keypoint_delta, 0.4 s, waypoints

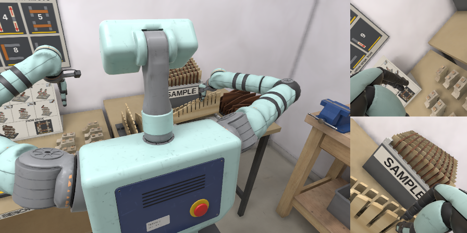R 156 513 1026, -4 99 15, -34 -16 93, 0, tips 13 32 104, 14 46 106, 5 38 53. L -406 395 754, 0 100 0, 40 0 -92, 81, tips 13 10 103, 18 -89 104, 3 -89 105. Base. Camera 658, 2 52 85, 100 -4 0

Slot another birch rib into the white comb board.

R499506500t501511496i502487495m500500500 L500500500500500500500500500
